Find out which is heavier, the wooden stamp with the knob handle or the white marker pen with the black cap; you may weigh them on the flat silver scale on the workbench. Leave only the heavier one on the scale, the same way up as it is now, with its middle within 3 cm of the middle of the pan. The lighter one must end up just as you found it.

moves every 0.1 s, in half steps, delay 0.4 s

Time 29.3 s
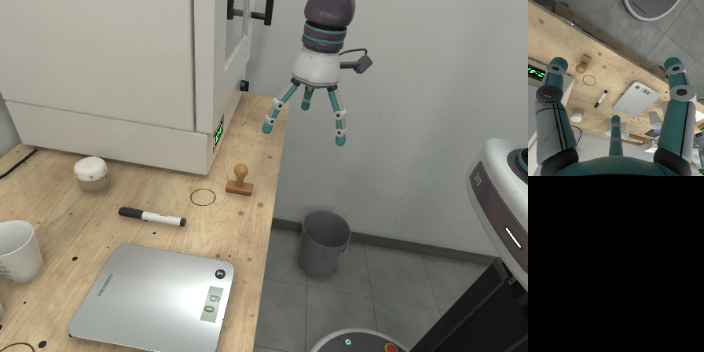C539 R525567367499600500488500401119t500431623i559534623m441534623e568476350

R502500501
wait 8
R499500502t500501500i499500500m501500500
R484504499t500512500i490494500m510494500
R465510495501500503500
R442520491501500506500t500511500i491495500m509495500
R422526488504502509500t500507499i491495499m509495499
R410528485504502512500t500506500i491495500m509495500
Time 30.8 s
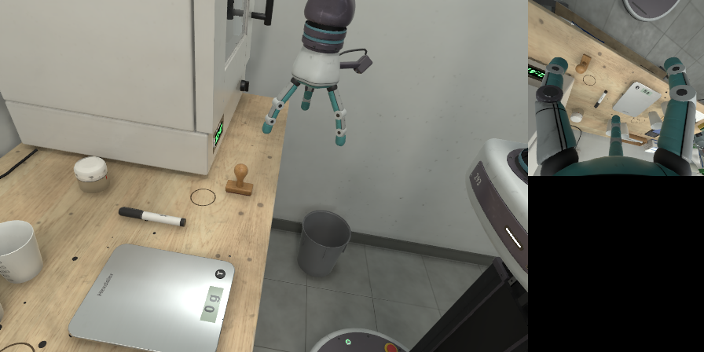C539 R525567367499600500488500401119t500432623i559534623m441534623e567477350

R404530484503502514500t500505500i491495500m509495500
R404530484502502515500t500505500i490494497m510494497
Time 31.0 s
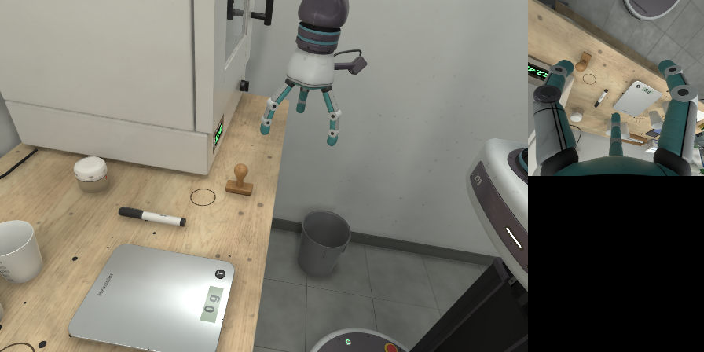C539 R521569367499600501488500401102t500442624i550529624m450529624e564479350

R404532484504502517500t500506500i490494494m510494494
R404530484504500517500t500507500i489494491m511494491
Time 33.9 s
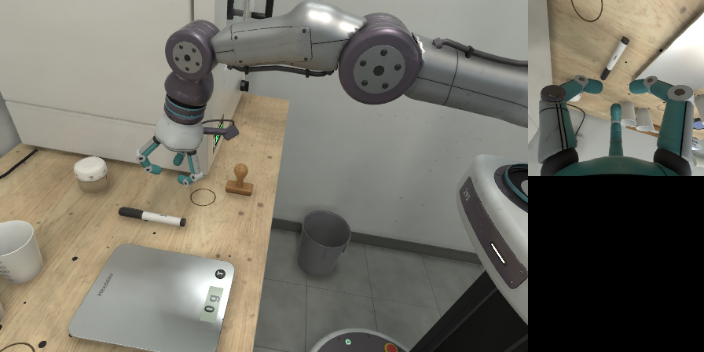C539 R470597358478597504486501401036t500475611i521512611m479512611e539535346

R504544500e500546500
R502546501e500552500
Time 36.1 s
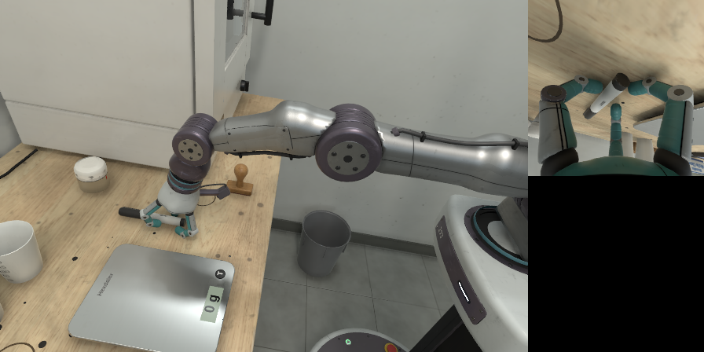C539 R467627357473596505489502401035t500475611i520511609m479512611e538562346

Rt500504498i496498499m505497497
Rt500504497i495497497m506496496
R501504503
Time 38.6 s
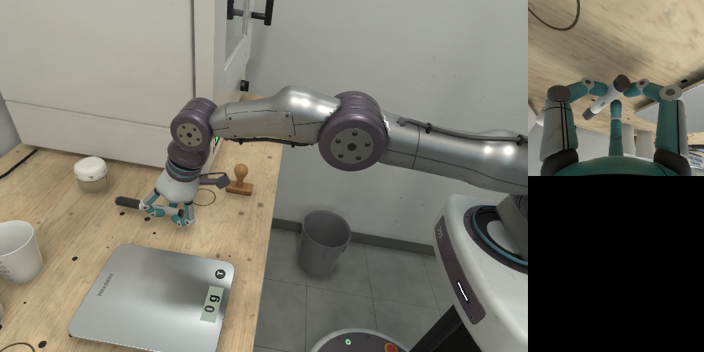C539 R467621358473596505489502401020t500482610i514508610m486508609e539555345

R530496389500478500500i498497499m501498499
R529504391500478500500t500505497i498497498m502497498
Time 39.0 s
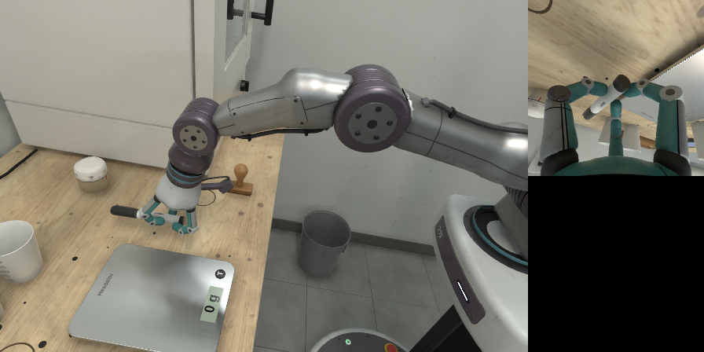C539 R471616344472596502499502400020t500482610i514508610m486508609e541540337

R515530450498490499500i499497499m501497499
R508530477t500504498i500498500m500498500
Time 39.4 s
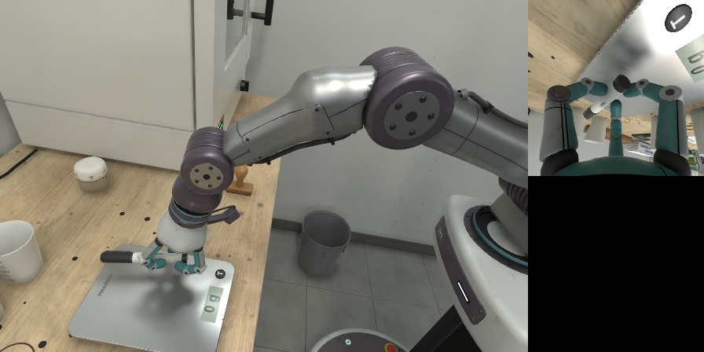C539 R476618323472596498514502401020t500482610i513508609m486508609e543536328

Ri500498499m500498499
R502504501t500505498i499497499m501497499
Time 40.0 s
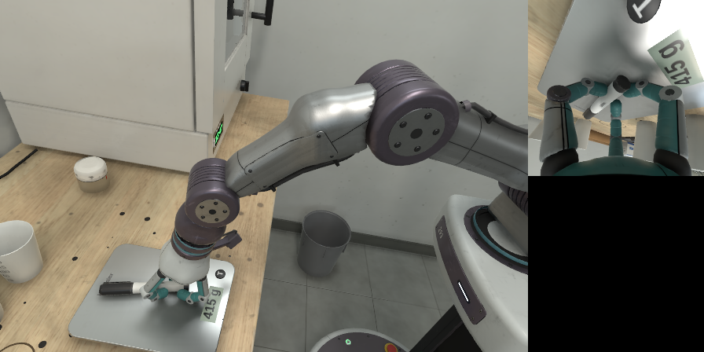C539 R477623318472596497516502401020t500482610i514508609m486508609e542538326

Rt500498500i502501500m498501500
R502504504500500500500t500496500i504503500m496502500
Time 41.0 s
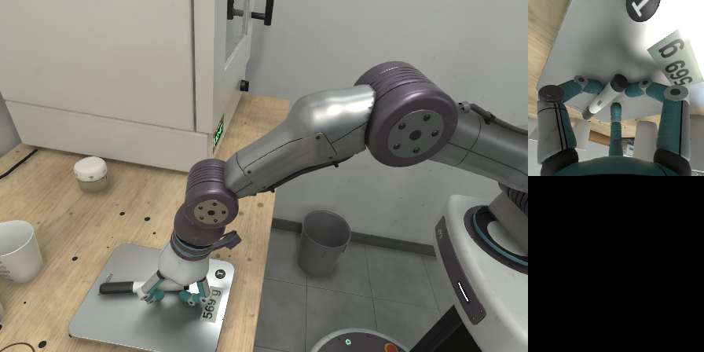C539 R477623318472596497516502401033t500474611i518510609m480511610e542539326

R502498504i510506506
R502496504
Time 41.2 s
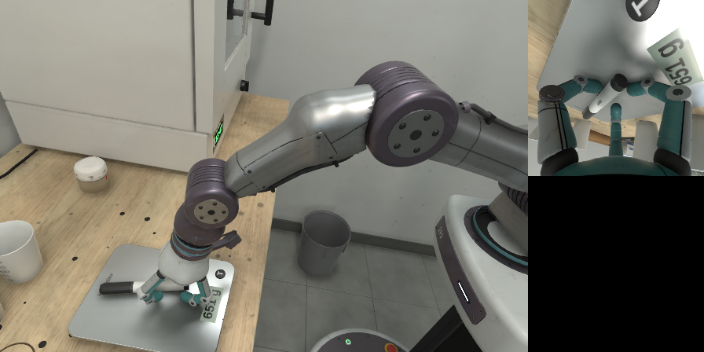C539 R477623318472596497516502401034t500475611i519511609m479512610e542539326

R502494504
R502494504
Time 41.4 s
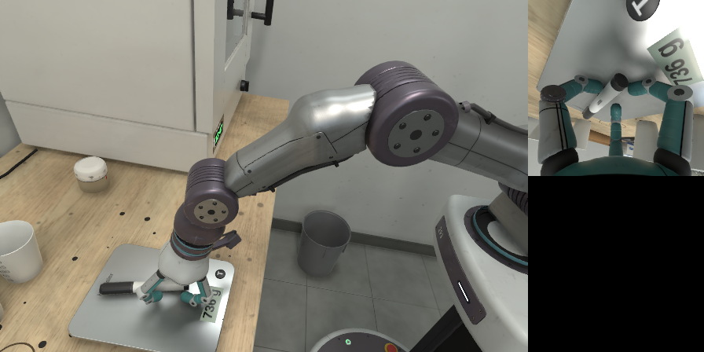C539 R477623318472596497516502401035t500475611i520511609m479512610e542539326

R502494504
Ri504502502
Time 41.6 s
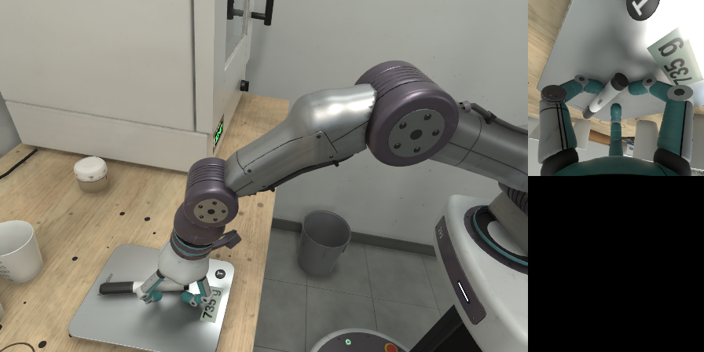C539 R477622318472596497516502401036t500475611i522513611m479512611e542538326

Ri502501501
Ri500500501
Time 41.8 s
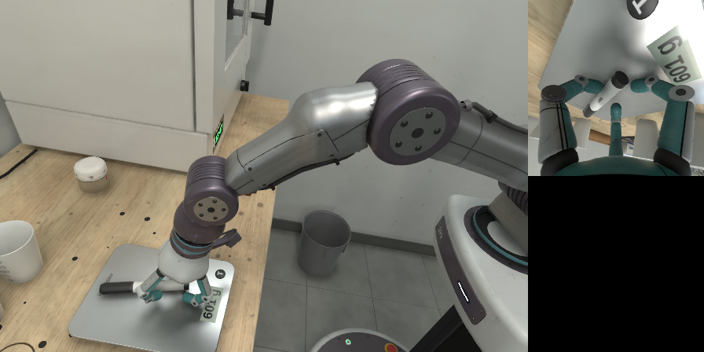C539 R477622318472596497516502401038t500475611i525514613m479512611e542538326

Ri499499500
Ri498499499
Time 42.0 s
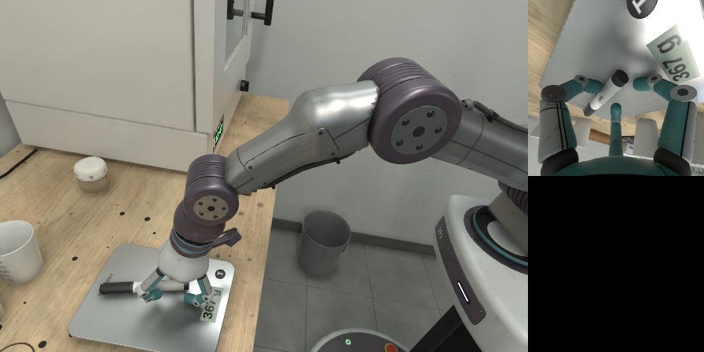C539 R477621318472596497516502401040t500475611i527515614m479512611e542537326

Ri497498499
Ri496498498
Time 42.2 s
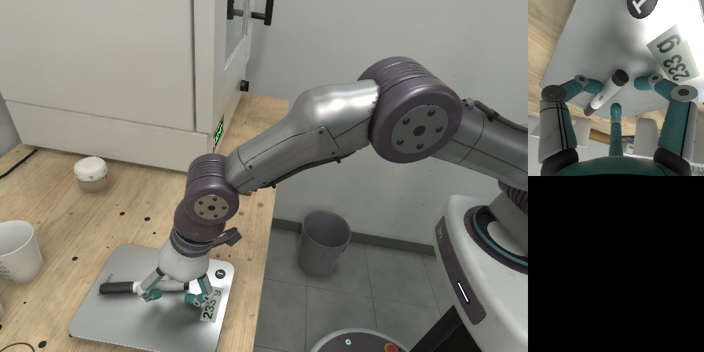C539 R477621318472596497516502401040t500475611i527515614m479512611e542537326

hold
hold
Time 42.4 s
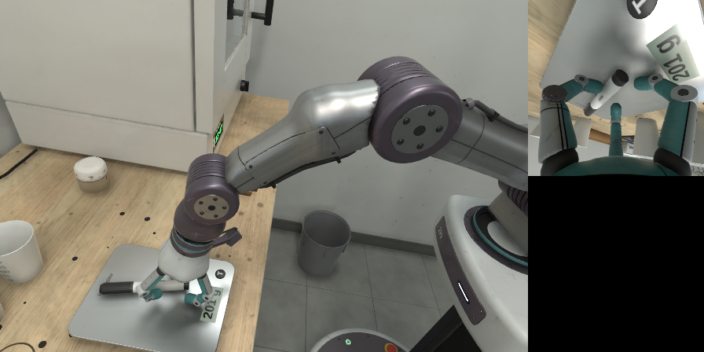C539 R477621318472596497516502401040t500475611i526515614m479512611e542537326

Ri498499499
hold
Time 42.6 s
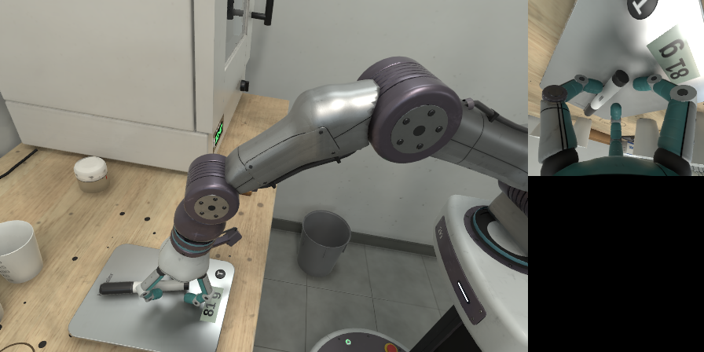C539 R477621318472596497516502401038t500475611i525514613m479512611e542537326

hold
hold
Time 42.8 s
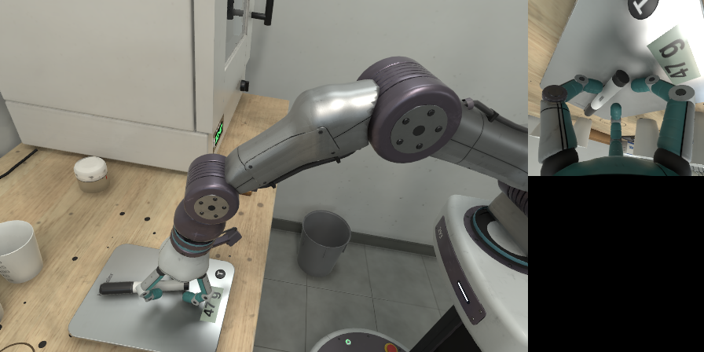C539 R477621318472596497516502401037t500475611i523513612m479512611e542537326

R502506501
R500512500
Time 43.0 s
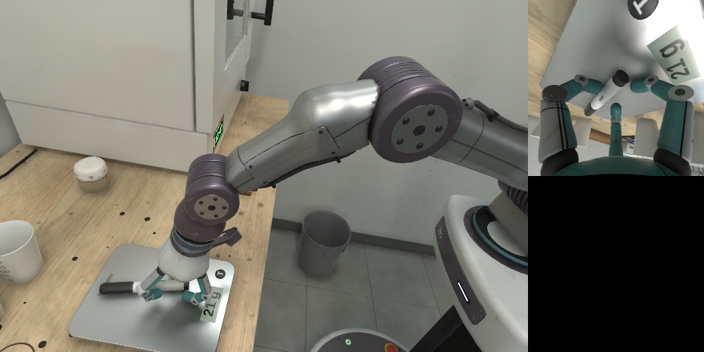C539 R477621318472596497516502401036t500475611i522513612m479512611e542537326

R500510500
hold
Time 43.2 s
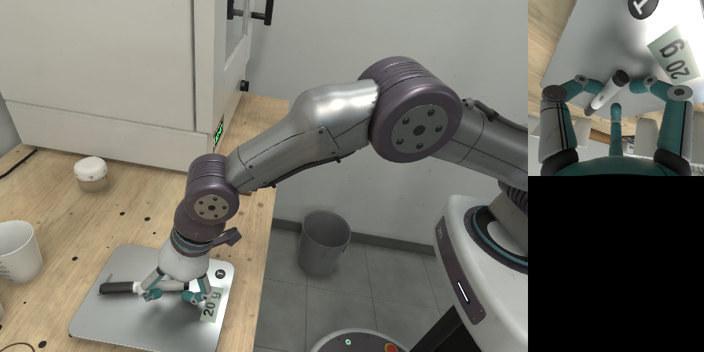C539 R477621318472596497516502401036t500475611i521512611m479512611e542537326

hold
R501504503t500505500i496498502m505497500
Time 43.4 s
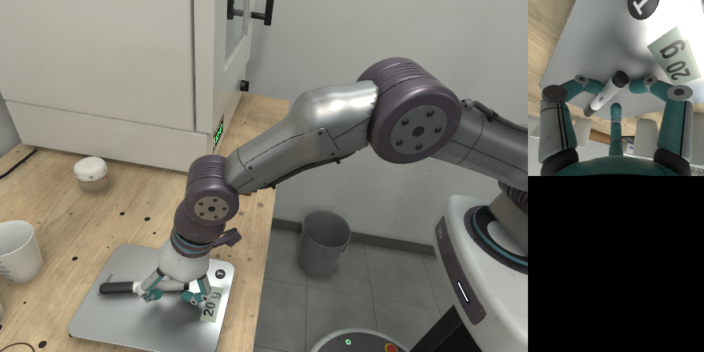C539 R477622318472596497516502401035t500475611i521512611m479512611e542538326

Rt500510500i492496502
Rt500510500i495497502
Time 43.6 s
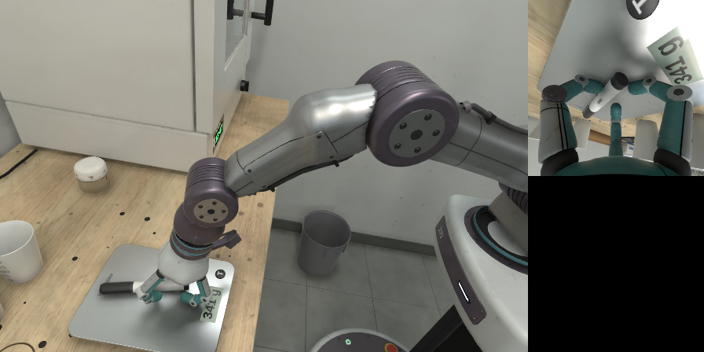C539 R477623318472596497516502401035t500475611i520512610m479512611e542539326

Rt500499500i497498501m505497500
Rt500495500i501500501m505497500
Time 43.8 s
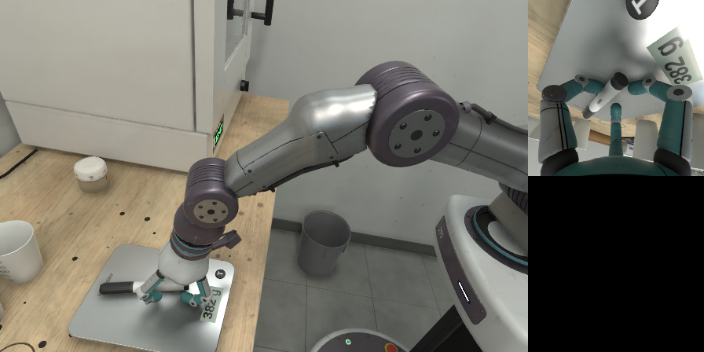C539 R477623318472596497516502401033t500476611i519511610m479512611e542539325

R501504503t500500498i498499499m503498498
Rt500505497i495497497m505497496
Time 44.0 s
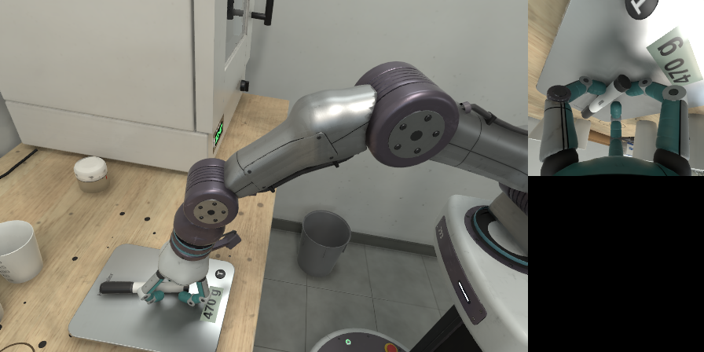C539 R477623318472596497516502401023t500482612i515508611m483510611e542539325

Rt500508497i492496496m506496495
hold
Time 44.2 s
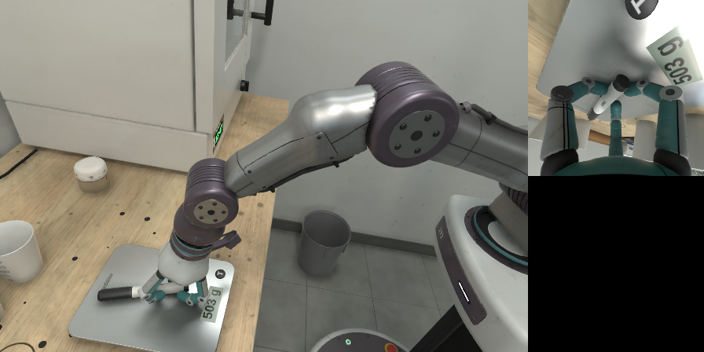C539 R477623318472596497516502401023t500480612i514508611m485509612e542539325

hold
Ri496498498
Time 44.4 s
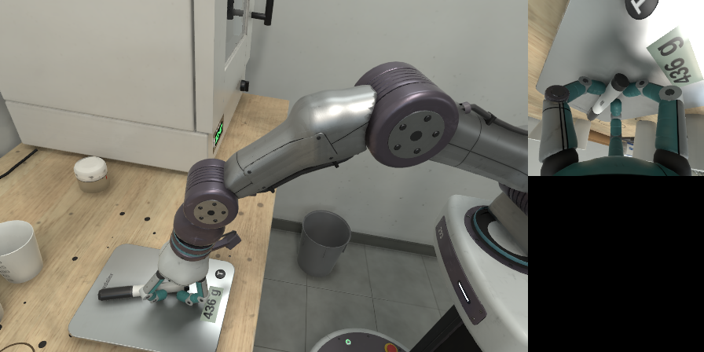C539 R477623318472596497516502401020t500480611i513508610m486508611e542539325

Rt500507497m504498498
Rt500507496i497498499m503498498
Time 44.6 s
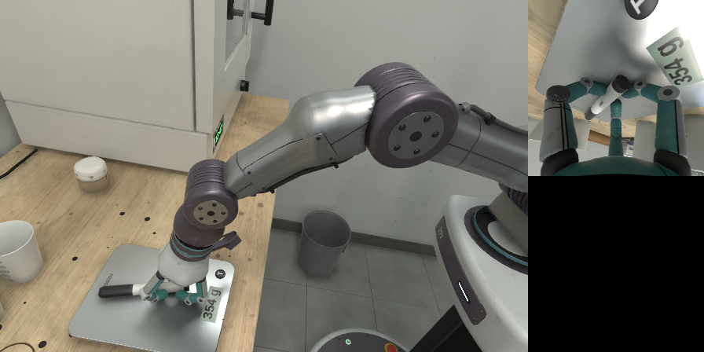C539 R477623318472596497516502401017t500481611i511506609m488507610e542539325

R501496503
R501488503t500507496i496498498m504498497
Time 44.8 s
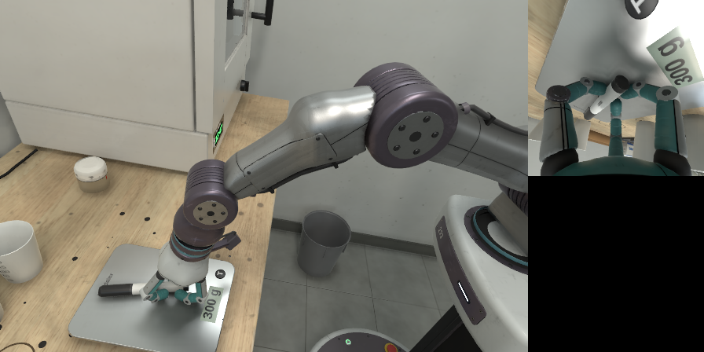C539 R477623318472596497516502401017t500480611i511506609m488507609e542539325

R501476503
R502468504
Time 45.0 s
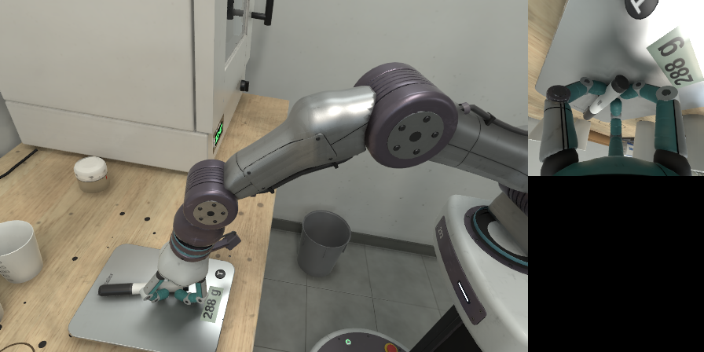C539 R477623318472596497516502401017t500480612i511506609m489507609e542539325

R502468504t500506497i497498498m503499498
R502472504t500505498i498499499m501499499
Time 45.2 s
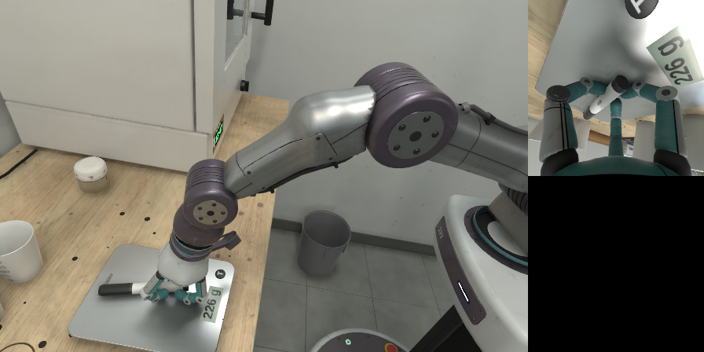C539 R477623318472596497516502401017t500480611i511506609m489507609e542539325

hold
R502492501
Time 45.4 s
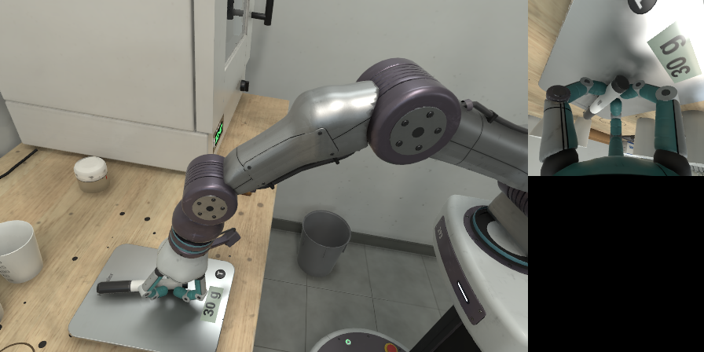C539 R477620318472596497516502401016t500480611i510506609m489507609e542537326

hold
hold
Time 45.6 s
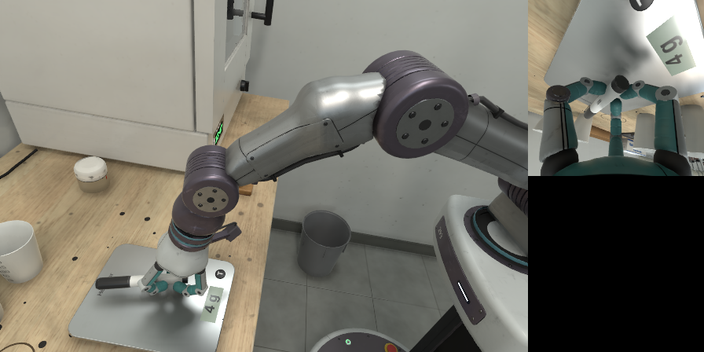C539 R477617318472596497516502401016t500480612i510506609m489507609e543535326

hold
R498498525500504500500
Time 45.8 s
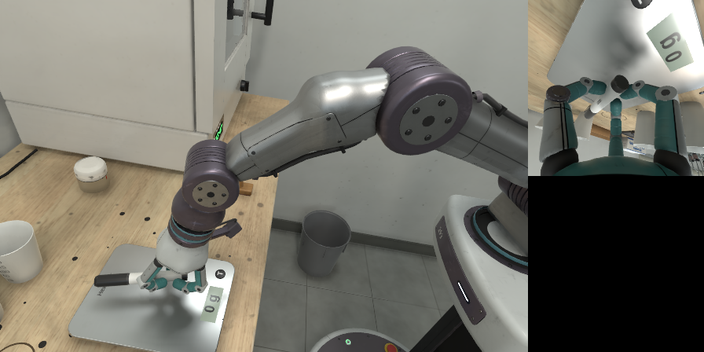C539 R477616318472596497516502401016t500480612i510506609m489507609e543535326

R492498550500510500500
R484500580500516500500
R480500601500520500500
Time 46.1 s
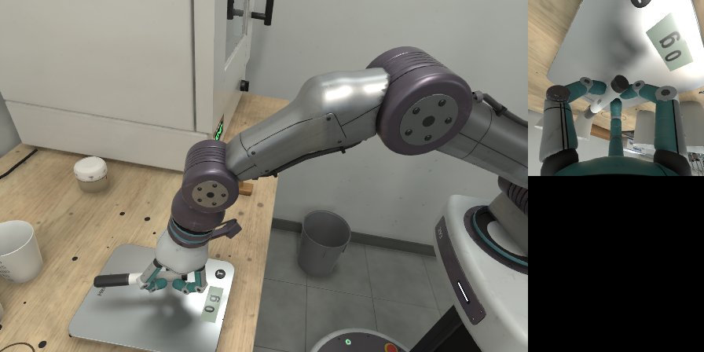C539 R477616318472596497516502401016t500480612i510506609m489507609e543535326

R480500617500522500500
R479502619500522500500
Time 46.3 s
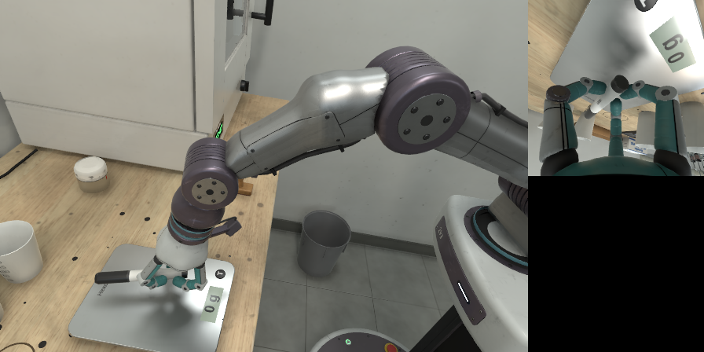C539 R476616322472596498513502401016t500480612i510506609m489507609e543535328

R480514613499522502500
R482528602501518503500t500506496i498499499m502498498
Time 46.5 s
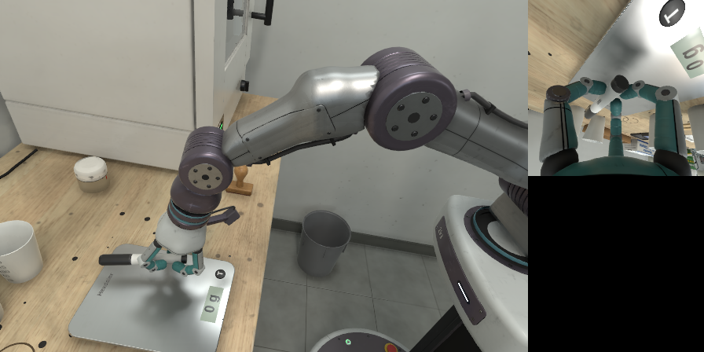C539 R474616331473596500507502400016t500480612i510506609m489507609e542538332

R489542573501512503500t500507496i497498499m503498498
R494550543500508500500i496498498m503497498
